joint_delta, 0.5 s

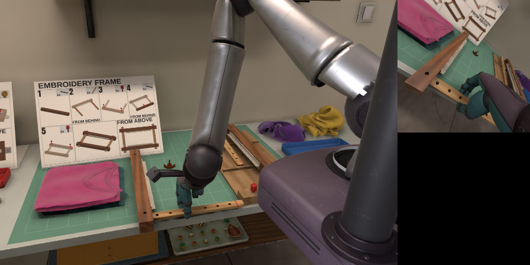R joints -22 61 26 123 57 -54 -19, 377 221 24, -1 1 -100, 99 -14 -1, 19, tips 15 29 124, 23 62 125, 6 63 125, -10 43 56, -22 42 51. Torso joints 771. Base. Camera -244 441 538, 85 -35 -40, -37 -93 2

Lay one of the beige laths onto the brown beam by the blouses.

R495498503494513501493485t503522493i498489496m500490496r500500500l500500500 B500500500
